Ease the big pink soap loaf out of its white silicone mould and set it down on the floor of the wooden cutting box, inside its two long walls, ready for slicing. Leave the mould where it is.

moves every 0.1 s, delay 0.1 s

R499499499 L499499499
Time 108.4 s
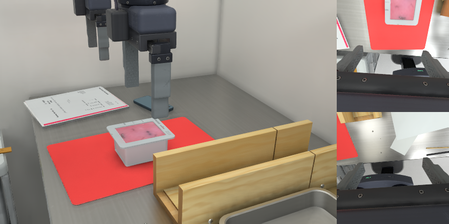C525 R494553371500600500537500407110e446501308 L462561461500600500537500407110e385500443

L501501499500502500500
L505503500500506500500
L509506500500511500500
L513509500500515500500
L515511500500518500500
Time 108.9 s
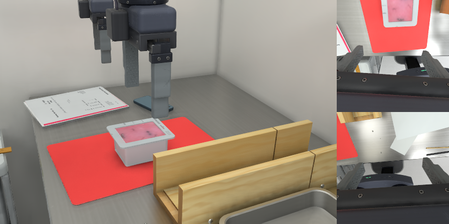C525 R494553371500600500537500407110e446501308 L466563461500600500523500403110e390501444

L515513501500519500500
L515514501500519499500
L514515501500518499500
L513516501501518500500
L513516500501518500500
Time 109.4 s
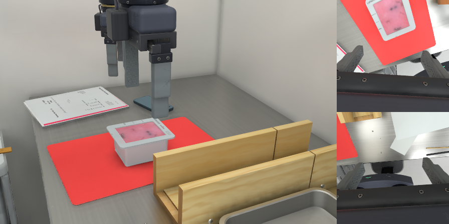C525 R494553371500600500537500407110e446501308 L474572462500600500488500401110e398504446

L512517500500518499500
L510518501500518499500
L509518501500518500500
L509518499500519500500
L508518499500518500500
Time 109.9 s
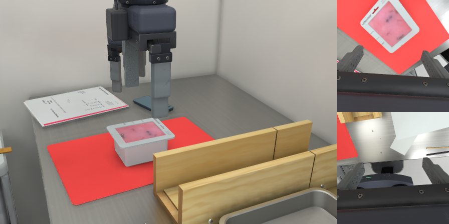C525 R494553371500600500537500407110e446501308 L480582462500600500455500411110e404508449

L506519499500518500500
L505519500500518499500
L504519501500518499500
L504519501500518500500
L504520500500518500500
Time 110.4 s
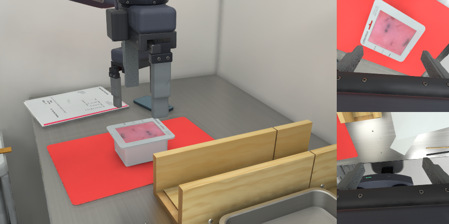C525 R494553371500600500537500407110e446501308 L484593463500600500427500432110e409511452

L502520500500518500500
L501520499500518499500
L500519499500516499500
L499516500501511500500
L500512500501506500500
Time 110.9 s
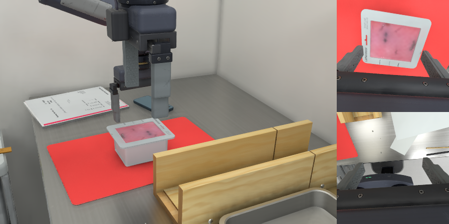C525 R494553371500600500537500407110e446501308 L485603463500600500410500456110e412515455

L500508499500503500500
L500505499
hold
hold
hold
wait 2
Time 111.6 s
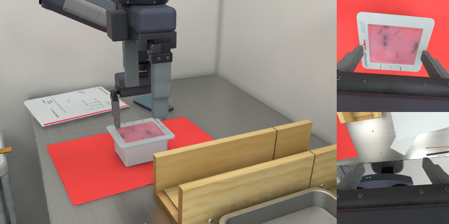C525 R494553371500600500537500407110e446501308 L485606463500600500409500459110e413516456

L498499499
hold
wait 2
L499505500
L498511500
R499500500 L498512500
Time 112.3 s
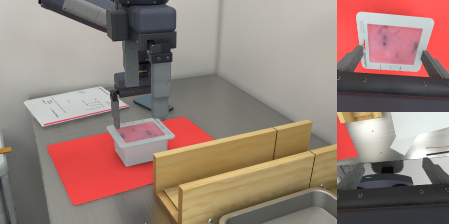C525 R494553371500600500537500407110e446501308 L485608463500600500409500459110e414516456

L499510499
L499510499
L499511499
L500512499
L500515500
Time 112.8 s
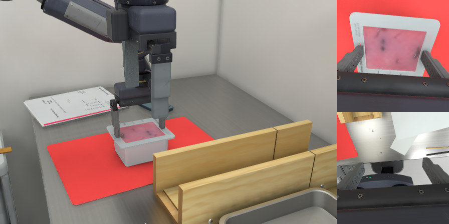C525 R494553371500600500537500407110e446501308 L484613463500600500409501459110e415518457

L499519500
L499521500
L498520500
L498519500
hold
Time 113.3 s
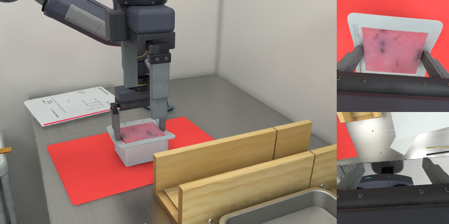C525 R494553370500600500537500407110e447501309 L485614463501600501409501458110e416519457

hold
L498518500500500500490
L498518500500500500490
L498518500499500501490
hold
L498518500500500501490
L498518500500500501490
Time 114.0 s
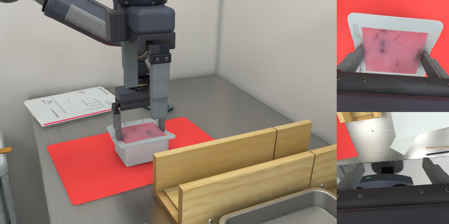C525 R494553370500600500537500407110e447501309 L485614463501600500409501458105e416519457

L498515500499500501490
L498509499
L497503499
L497498499500500500500
L497493499
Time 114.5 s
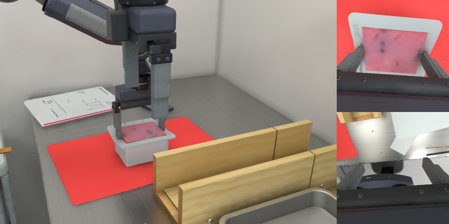C525 R494553371500600500537500407110e447501309 L485613463500600500409500458105e415518457

L497487499
L498482500
L500477500
L500474499
L499472499
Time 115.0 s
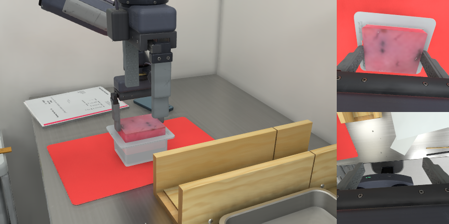C525 R494553371500600500537500407110e446501308 L484605463500600500409500458105e412515456

L499473499
L500474499
L500477498
L500481498
L499486499
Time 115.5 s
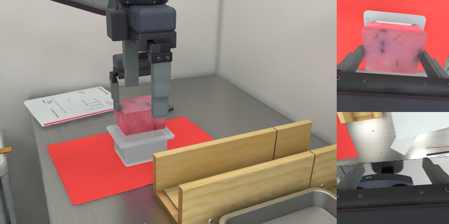C525 R494553371500600500537500407110e446501308 L484593463500600500409500458105e409512454

hold
hold
hold
hold
hold
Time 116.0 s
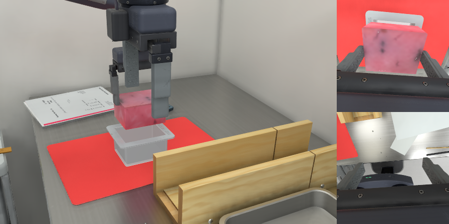C525 R494553371500600500537500407110e446501308 L484591463500600500409500458105e409512453

L499499499
hold
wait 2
L502492495
L506487489
L511484482
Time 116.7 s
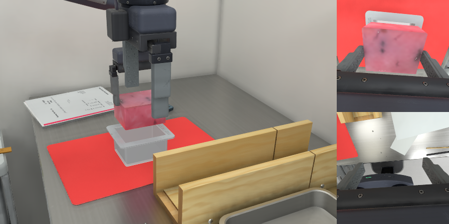C525 R494553371500600500537500407110e446501308 L485589461501600500409500458105e410512453

L516483477
L523484471
L528486466500501500500
L531490462
L531492461
